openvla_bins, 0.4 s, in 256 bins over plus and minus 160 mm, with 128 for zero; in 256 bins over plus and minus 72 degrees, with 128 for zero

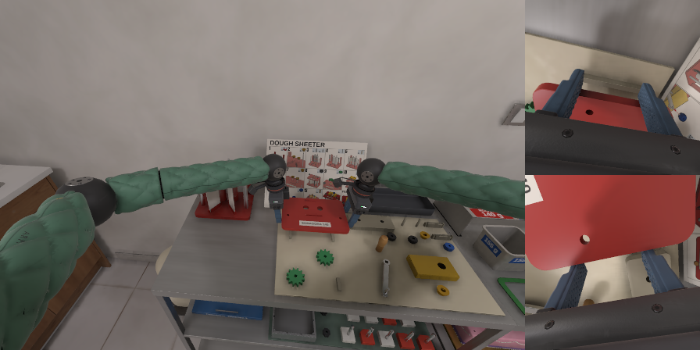R 319 155 837, -13 79 59, 9 -59 81, 65. L 64 143 857, 14 81 57, 9 -58 81, 65. Base. Camera 1570, 0 -81 -59

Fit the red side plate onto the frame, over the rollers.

128 76 93 128 128 128 151 128 77 91 128 128 128 151 128 128 128
